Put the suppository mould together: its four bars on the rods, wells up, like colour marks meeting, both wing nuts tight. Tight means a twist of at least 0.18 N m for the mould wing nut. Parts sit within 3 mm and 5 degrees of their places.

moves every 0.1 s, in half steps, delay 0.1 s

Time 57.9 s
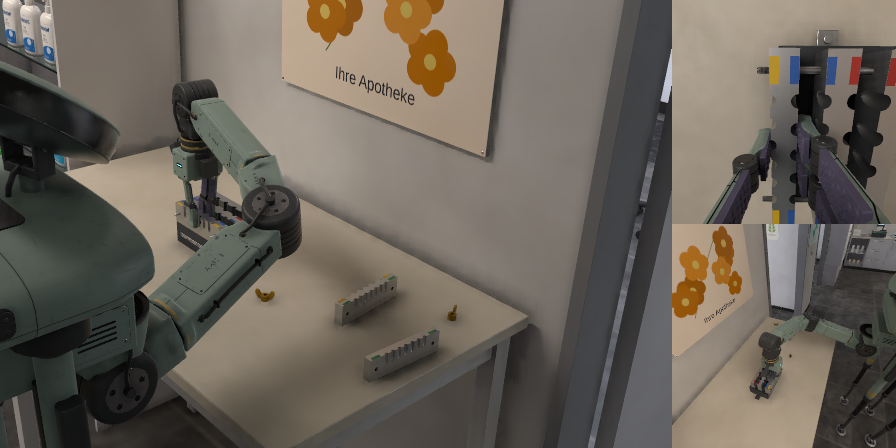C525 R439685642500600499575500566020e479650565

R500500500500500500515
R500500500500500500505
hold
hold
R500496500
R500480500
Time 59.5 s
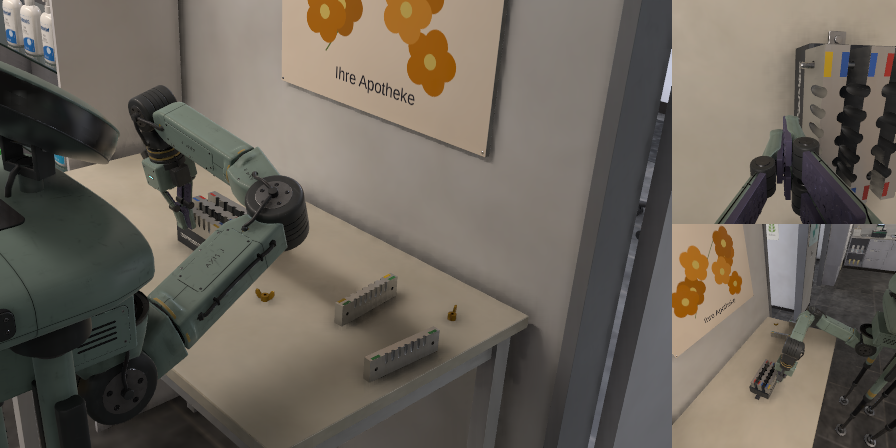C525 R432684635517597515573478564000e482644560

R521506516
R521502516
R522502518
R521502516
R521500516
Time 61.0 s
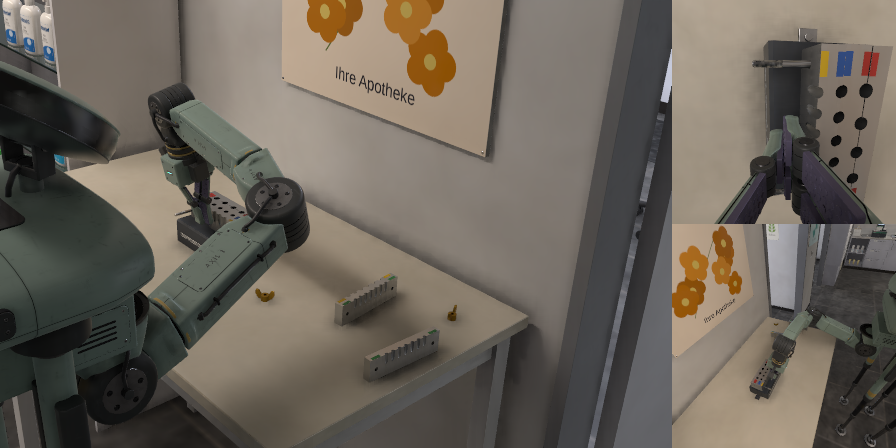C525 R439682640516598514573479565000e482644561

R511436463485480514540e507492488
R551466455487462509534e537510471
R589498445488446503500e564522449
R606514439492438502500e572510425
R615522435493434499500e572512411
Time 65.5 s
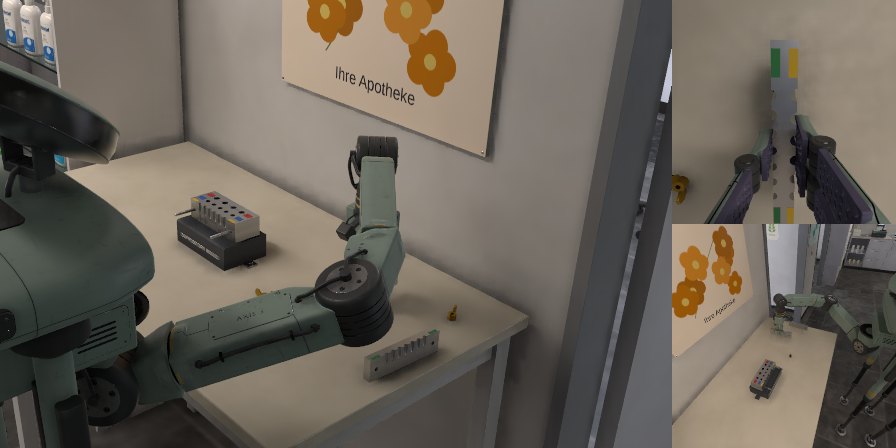C525 R522690592500600500427500568018e511650505

R500458500
R500480500
hold
R500498500
hold
R498498501
R481492507500508500500
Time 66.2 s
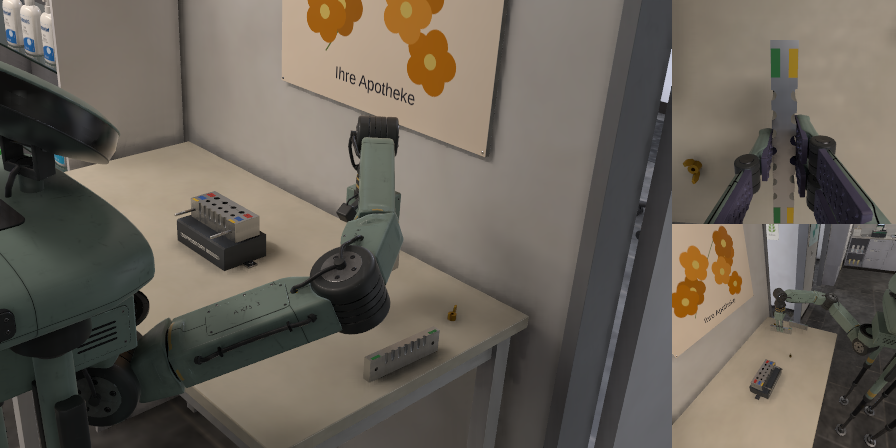C525 R522683593500600500427500568018e509646506

R461486515500520500500
R433474526500532500500
R415468535500540500500
R400464540500548500500
R391466542500554500500
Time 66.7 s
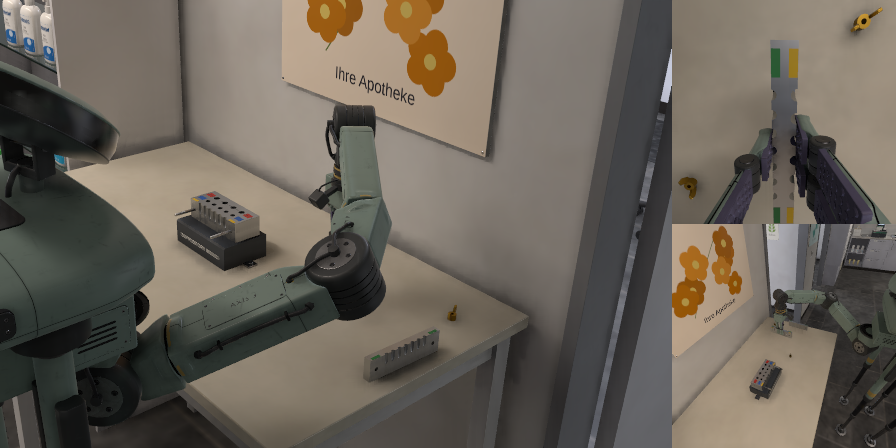C525 R509678597500600500442500582018e507641510

R388472544500554500500
R391482545501554502500e478486555
R389492546501554502500e482502562
R385498547501556502500e480508572
R382498547500556500500e468494571
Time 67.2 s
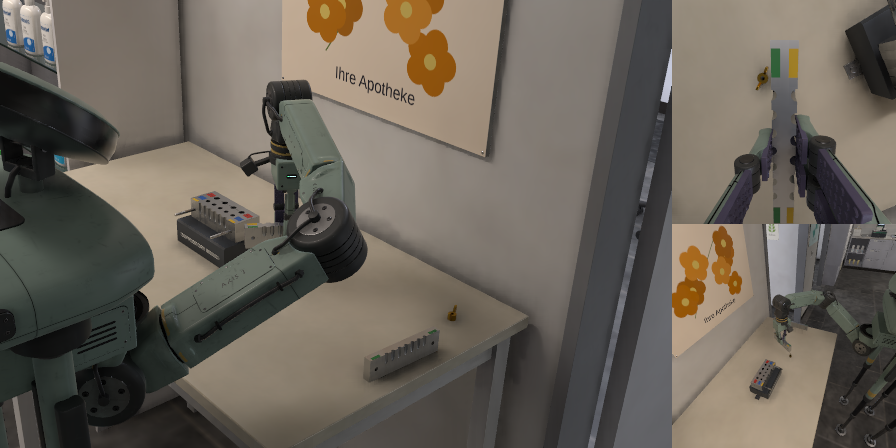C525 R484673608500600500482500598018e500635524

R382496547500556500500e466502577
R382498547500556500500e457498577
R385500547501554502500e456504577
R384500546503554501500e448504577
R390504543503554501500
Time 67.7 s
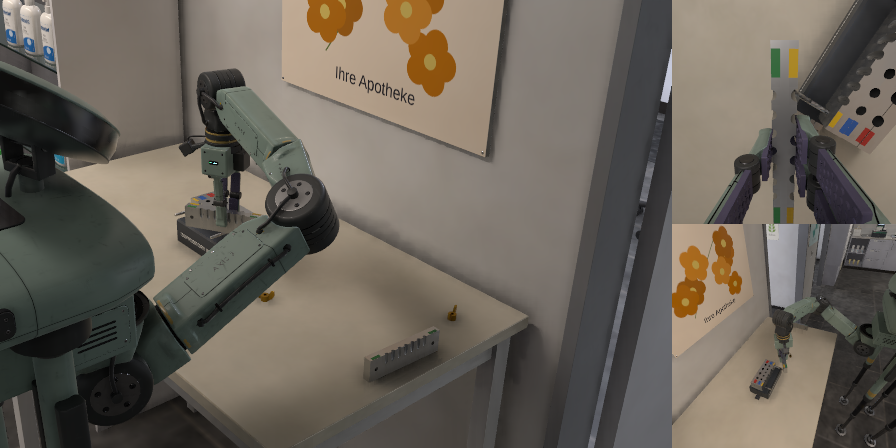C525 R454673620500600499531501595018e490635544

R403524539500554500500
R425544533500552500500e466526554
R460554528501538502500e488542539
R496550524501522502500e503534519
R519530520e505518506
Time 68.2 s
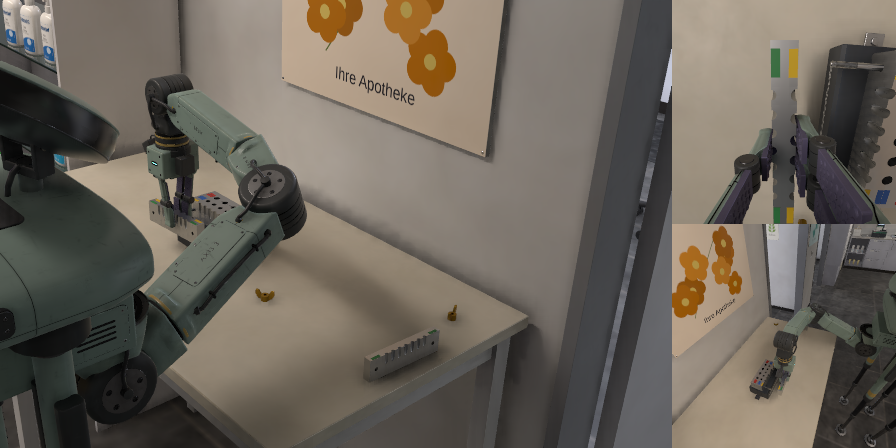C525 R429681631500600499572500569018e480639559

R519510515
R513502509502500499500
hold
hold
hold
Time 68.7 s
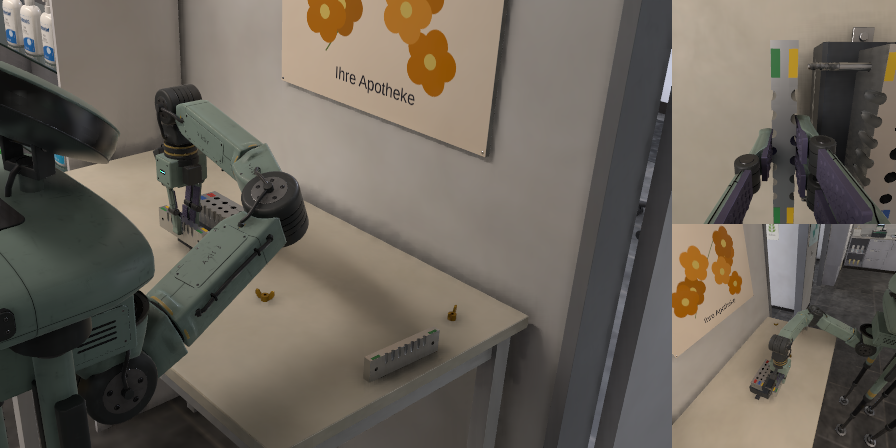C525 R432685634500600500575500566018e481641560

R501496502
R505494502
R508496503
R508498503
R507498505
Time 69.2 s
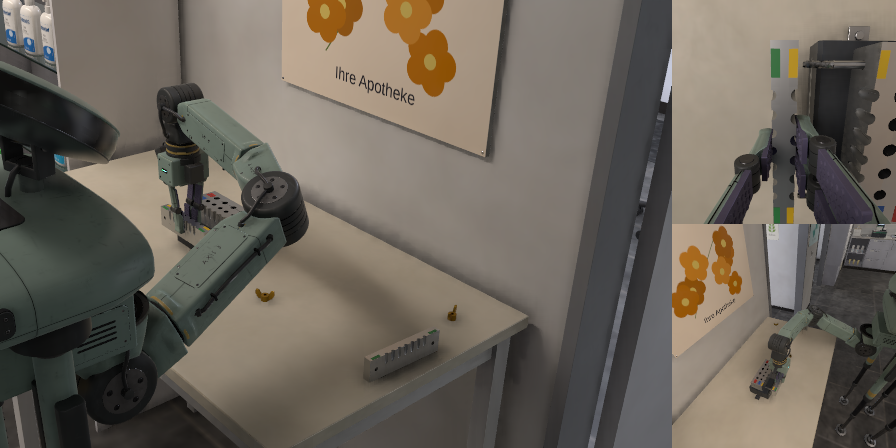C525 R433685635500600500575500566018e481641560

R508498507
R509498509
R511498508
R510498506
R510500506500498500500
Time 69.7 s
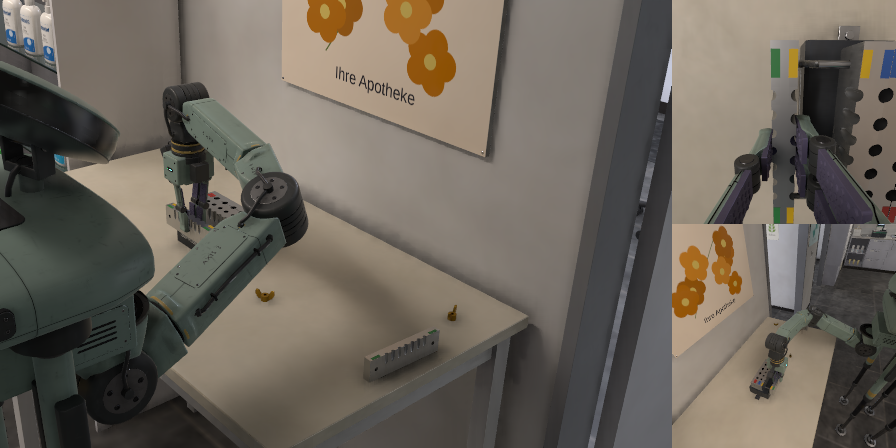C525 R435685637500600500575500566018e480642561

R510500506
R510500506498496501500
R510500506
R510500506
R510498506
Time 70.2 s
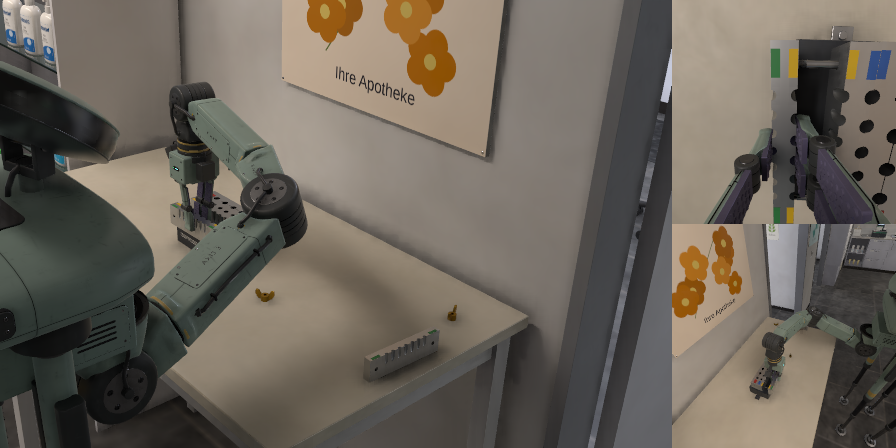C525 R437685638499600499574501568018e480643561

R510500506
R510498506500502500500
R505498506502504499500
R503498505502506499500
hold
